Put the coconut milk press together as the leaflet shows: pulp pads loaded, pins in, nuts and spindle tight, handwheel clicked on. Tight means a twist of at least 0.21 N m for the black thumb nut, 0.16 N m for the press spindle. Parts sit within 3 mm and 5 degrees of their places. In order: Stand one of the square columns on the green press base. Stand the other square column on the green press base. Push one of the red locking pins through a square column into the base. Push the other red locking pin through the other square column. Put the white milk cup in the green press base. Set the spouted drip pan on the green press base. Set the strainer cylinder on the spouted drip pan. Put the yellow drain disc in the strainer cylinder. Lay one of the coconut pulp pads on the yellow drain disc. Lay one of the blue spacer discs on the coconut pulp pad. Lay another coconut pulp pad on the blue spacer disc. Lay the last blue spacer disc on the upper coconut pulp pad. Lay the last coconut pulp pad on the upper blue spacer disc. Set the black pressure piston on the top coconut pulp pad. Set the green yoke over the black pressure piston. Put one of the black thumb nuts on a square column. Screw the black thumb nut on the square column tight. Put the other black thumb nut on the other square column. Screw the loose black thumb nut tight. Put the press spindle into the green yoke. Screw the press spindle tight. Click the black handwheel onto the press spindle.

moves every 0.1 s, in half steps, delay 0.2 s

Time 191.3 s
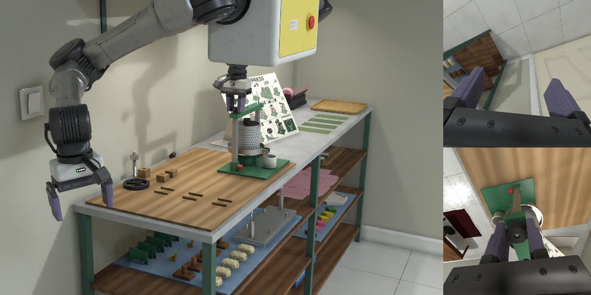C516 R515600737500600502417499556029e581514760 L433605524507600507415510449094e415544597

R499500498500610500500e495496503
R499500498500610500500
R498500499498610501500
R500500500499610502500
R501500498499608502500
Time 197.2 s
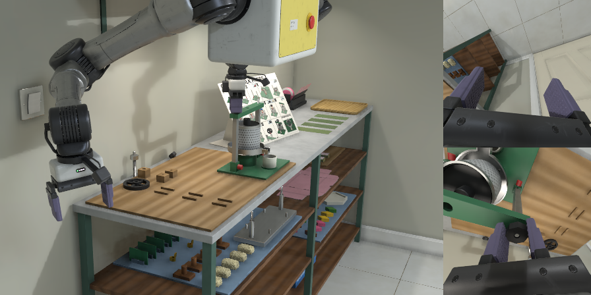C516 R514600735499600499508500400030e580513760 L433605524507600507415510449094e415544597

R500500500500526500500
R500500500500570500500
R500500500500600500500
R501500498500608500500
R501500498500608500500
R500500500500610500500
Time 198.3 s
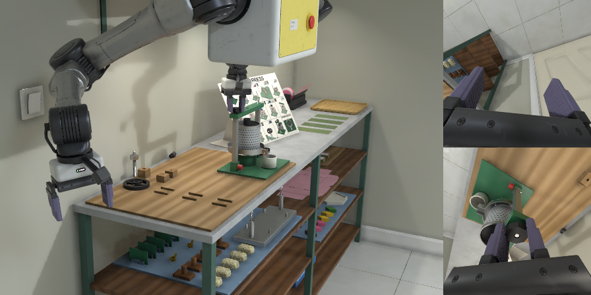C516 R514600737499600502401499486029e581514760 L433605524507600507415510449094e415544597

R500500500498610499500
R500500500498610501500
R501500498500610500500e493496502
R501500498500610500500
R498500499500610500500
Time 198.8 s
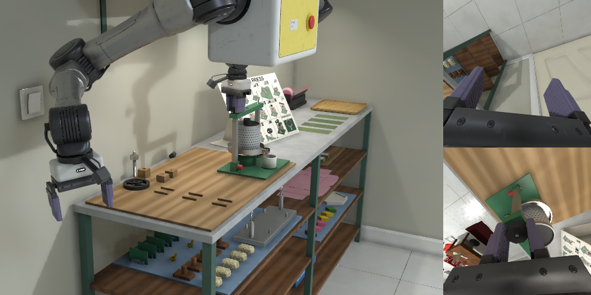C516 R515600737500600502438499578029e581514760 L433605524507600507415510449094e415544597

R500500500498610499500
R500500500499608502500
R500500500499608502500
R498500499500610500500
R498500499500610500500
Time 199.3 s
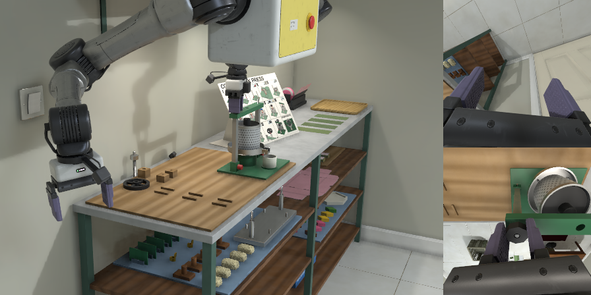C516 R516600736502600501537499593029e581514760 L433605524507600507415510449094e415544597

R500500500499610502500
R500500500499610502500
R500500500500610500500
R498500499500608500500
R500500500500608500500
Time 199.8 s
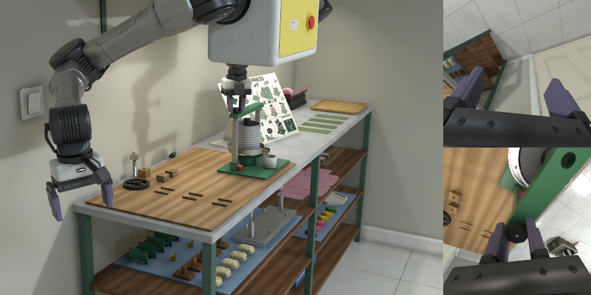C516 R516600735501600499599499514029e581514760 L433605524507600507415510449094e415544597

R500500500500588500515
R500500500500550500509
R500500500500520500500
hold
hold
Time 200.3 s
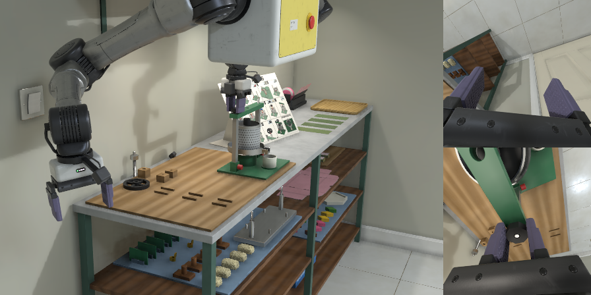C516 R514600735500600499577499436029e581514760 L433605524507600507415510449094e415544597

hold
hold
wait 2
R500500500500454500500
R500500500500406500500
R500500500500392500500
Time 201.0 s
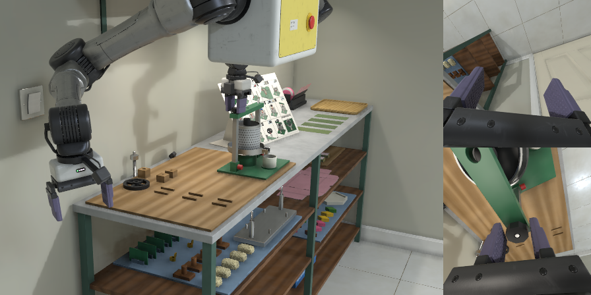C516 R514600735500600499576499435038e581514760 L433605524507600507415510449094e415544597

R500500500500392500500
R501500498500390500500
R501500498500390500500
R500500500500390500500
R500500500500392500500
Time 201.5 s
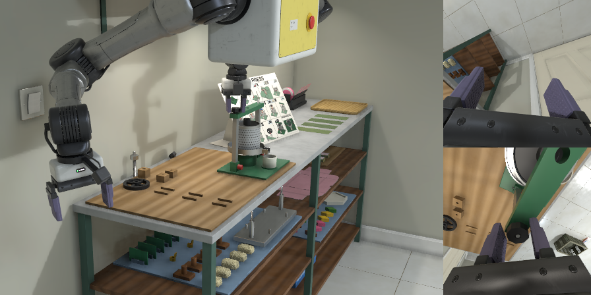C516 R516600735501600499597499526038e581514760 L433605524507600507415510449094e415544597

R500500500501392498500
R500500500501390498500
R500500500498390499500
R500500500498390499500
R499500502500392500500
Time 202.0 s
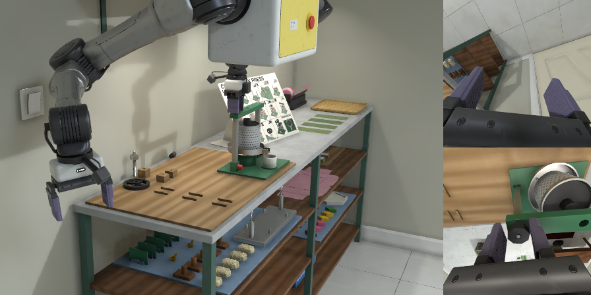C516 R516600736502600501526499597038e581514760 L433605524507600507415509449094e415544597

R500500500500392500500
R500500500500390500500
R500500500500390500500e493496502
R500500500500390500500
R500498500499392502500
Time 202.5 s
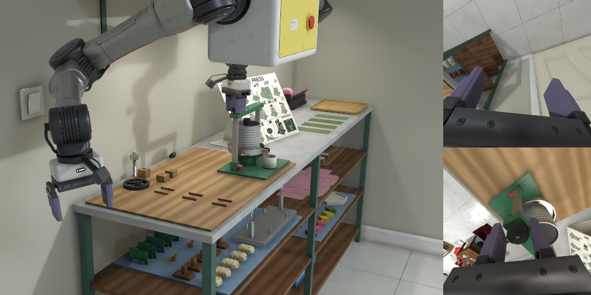C516 R515600737501600501429500571038e581514760 L433605524507600507415510449094e415544597

R502500499500392500500
R500500500500390500500
R498500499500390500500
R500500500500390500500
R500500500500390500500
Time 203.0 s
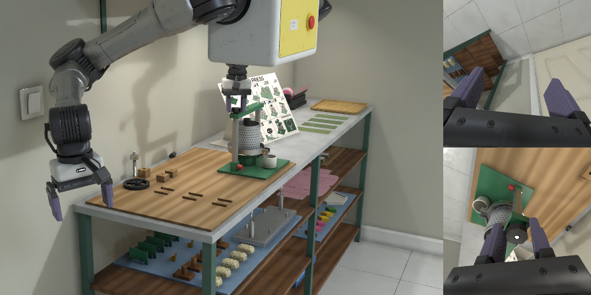C516 R514600736499600501403500474038e580513760 L433605524507600507415510449094e415544597

R500500500500392500500
R500502500500392500500
R500500500500398500500
R500500500500430500500
R500500500500468500500
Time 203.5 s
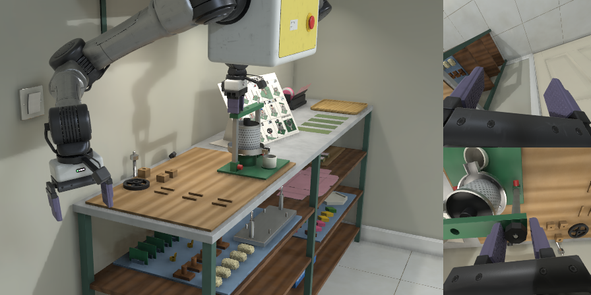C516 R514600735499600500474500403038e580513760 L433605524507600507415510449094e415544597

hold
R500500500500498500500
R500500500500500500483
hold
hold
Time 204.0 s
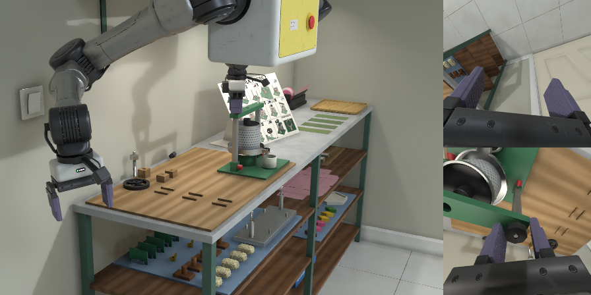C516 R514600735499600500508500400038e580513760 L433605524507600507415510449094e415544597

hold
hold
hold
R500500500500508500500
R500500500500544500500
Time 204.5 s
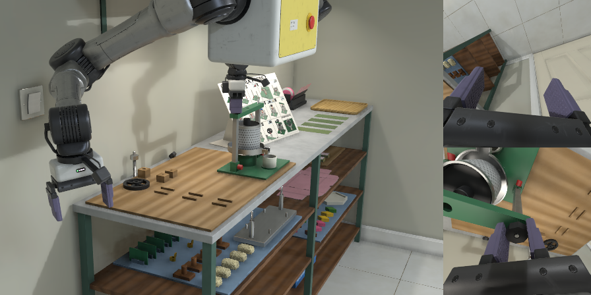C516 R514600735499600500507500400029e580513760 L433605524507600507415510449094e415544597

R500500500500582500500
R500500500500598500500
R500500500500602500500
R501500498500602500500
R501500498500602500500
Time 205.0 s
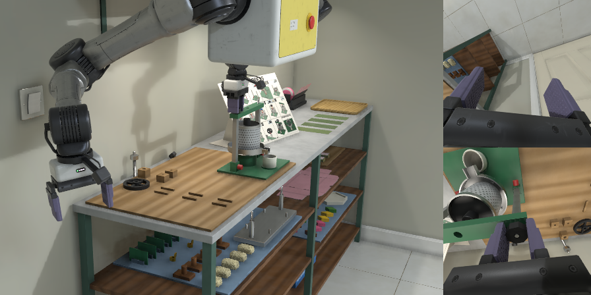C516 R514600736499600501448500415029e580514760 L433605524507600507415510449094e415544597

R500500500500602500500
R500500500500602500500
R501500498500602500500
R501500498500604500500
R499500498498604499500
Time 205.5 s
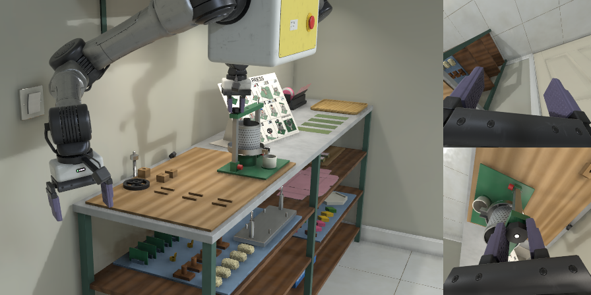C516 R514601737499600502400499495029e581514760 L433605524507600507415510449094e415544597

R498500499498602499500
R500500500500602500500e495494503
R500500500500602500490
R500500500500602500500
R500500500500602500500
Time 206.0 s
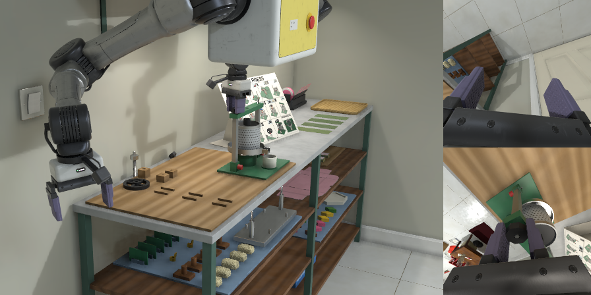C516 R515601737501600501441499581029e580514760 L433605524507600507415509449094e415544597

R500500500500602500500
R500500500500602500500
R501500498500604500500
R500498500500604500500
R500500500498602499500
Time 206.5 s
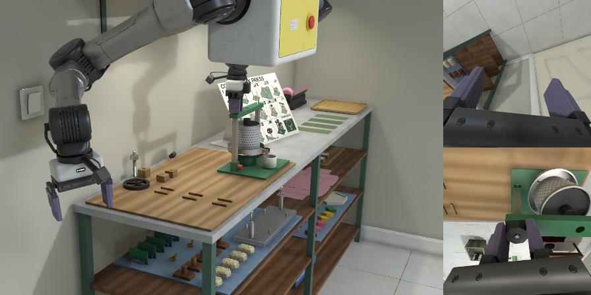C516 R516601736501600501534499594029e580514760 L433605524507600507415510449094e415544597

R500500500498602499500
R501498498500602500500
R501498498500600500500
R500498500498588499500
R498498499498576499500
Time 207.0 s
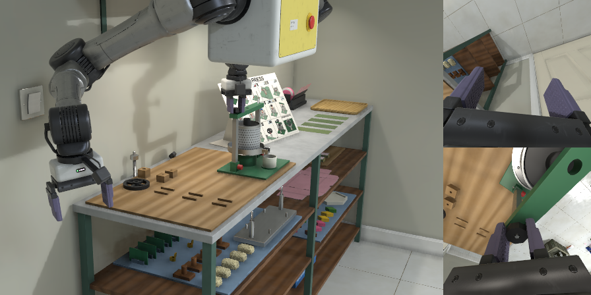C516 R516601735501600500597499524029e581514760 L433605524507600507415510449094e415544597

R499498498500570500500
R501498498500570500500
R501498498498572499500
R499500498498568499500
R499500498498544499500
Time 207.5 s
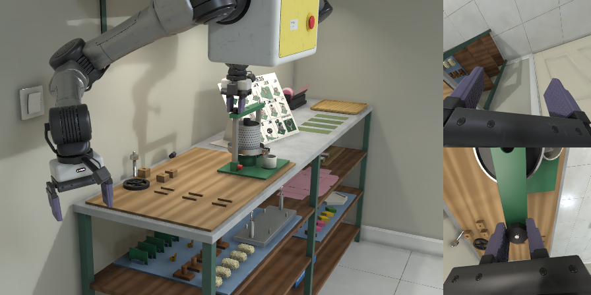C516 R515601735500600499590500456029e581514760 L433605524507600507415510449094e415544597

hold
R500500500
hold
R500500500500504500514
R500500500500504500510
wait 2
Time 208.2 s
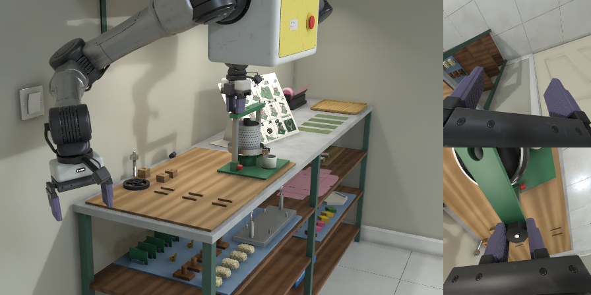C516 R514601734500600499577499436029e581515760 L433605524507600507415510449094e415544597

R500494500
R499472502
R497448505501496502500
R479442519504480507500
R456452536505464514500
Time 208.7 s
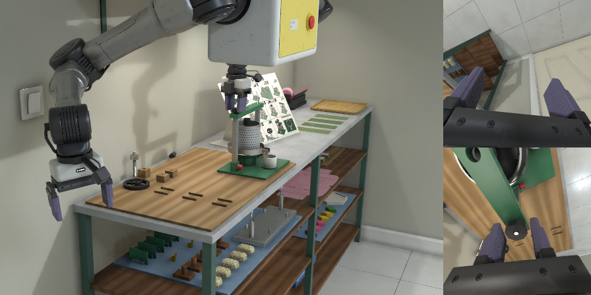C516 R514598734500600499576499435039e582513760 L433605524507600507415509449094e415544597

R437486554508452517500
R426522563513444520500
R422548561517442521500
R427562560520442520500e459548506
R432570557522442518500
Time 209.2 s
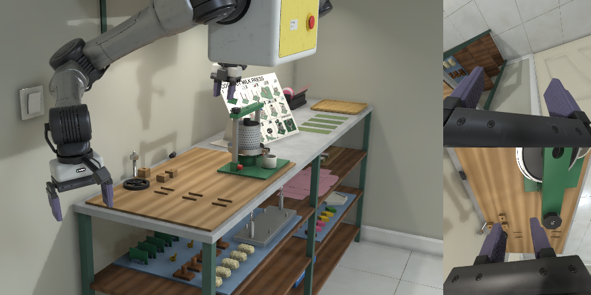C516 R502591746487599503593514466039e580512760 L433605524507600507415510449094e415544597

R434572555524442519500
R439578552527442517500
R439578550530444518500
R439580550533446517500
R442582549533448515500
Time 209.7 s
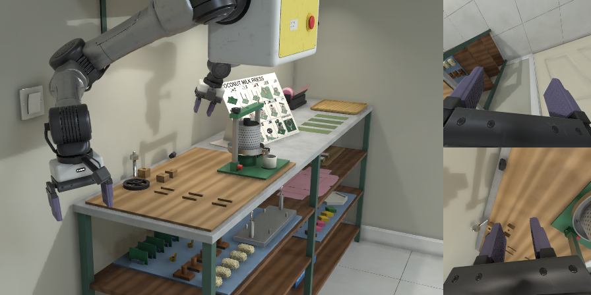C516 R484610761466594510592531524039e569527761 L433605524507600507415509449094e415544597

R442584547538448514500
R445584546540450512500
R448580542538454512500
R453572539536460511500
R463554532529470508500
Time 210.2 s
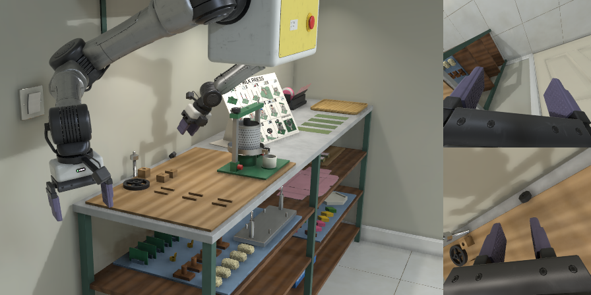C516 R468633776447583518563525574039e553543757 L433605524507600507415509449094e415544597

R476538521519480505500
R489518512512490503500
R499508502
hold
R498500499
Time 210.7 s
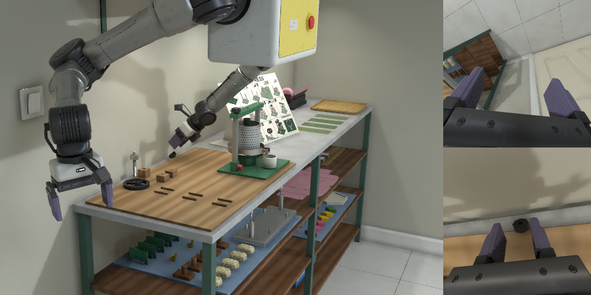C516 R459646783436574521541509591039e539553751 L433605524507600507415509449094e415544597

hold
hold
R494510500508504494500
R487520501515508489500
R487532501513510491500
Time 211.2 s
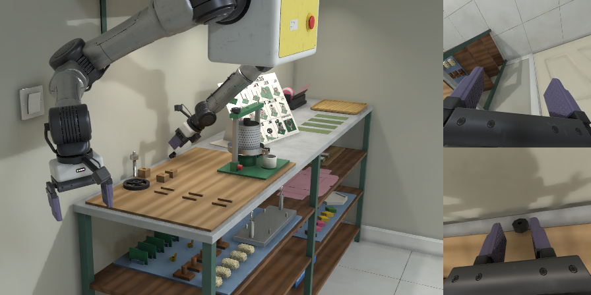C516 R460646783436574521541509591039e539553751 L433605524507600507415510449094e415544597

R488536505510508492500
R490530506
R491522504
R495512503
hold
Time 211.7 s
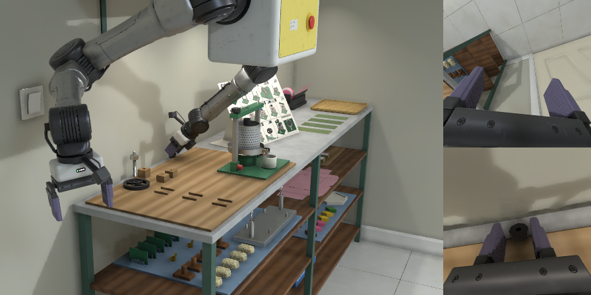C516 R456654784444576532547497588039e534563742 L433605524507600507415509449094e415544597

hold
R502500501500500500482
hold
hold
hold
hold
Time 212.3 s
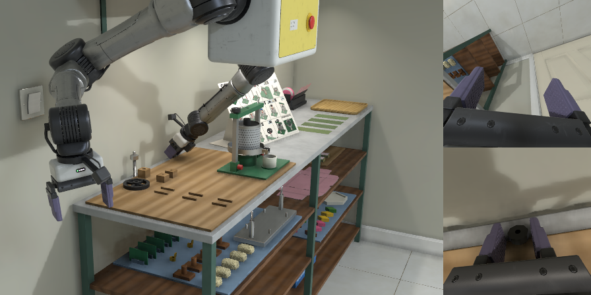C516 R456655784444576533547497588039e531563741 L433605524507600507415510449094e415544597

hold
hold
hold
R501498498
R507482496500500500490
R514464495
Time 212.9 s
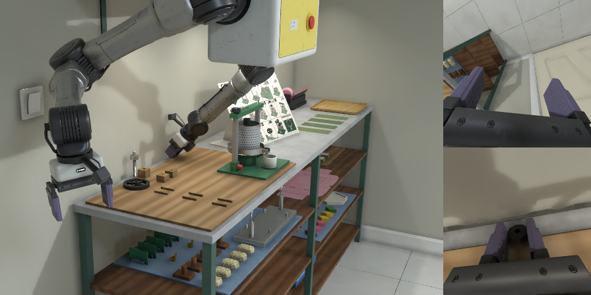C516 R456655784444576533547497588029e531563741 L433605524507600507415510449094e415544597

R516458496
R510462492e540478523
R506476493
hold
hold
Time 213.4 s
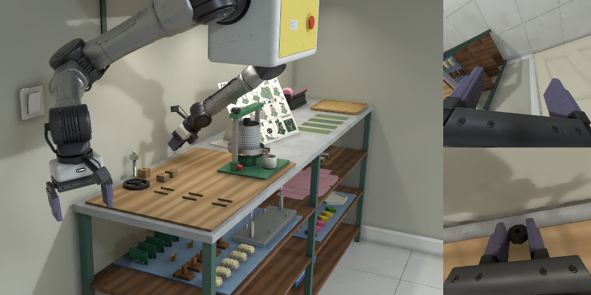C516 R459646782444576533547497588029e542560746 L433605524507600507415510449094e415544597

hold
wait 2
R507470506
R517440513
R539424525
R554420530
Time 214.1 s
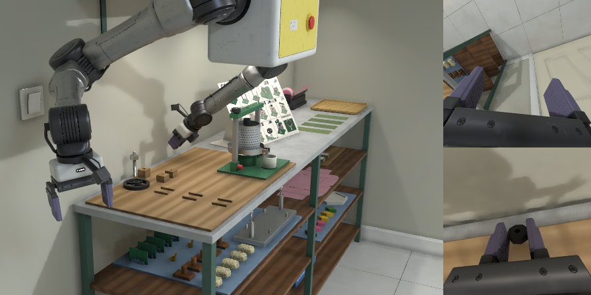C516 R459643782444576533547497588029e544558748 L433605523507600507415509449094e415544597

R566424533499496504500
R571430537498492508500
R568440534498484514500
R560448530498476522500
R557454527497472526500
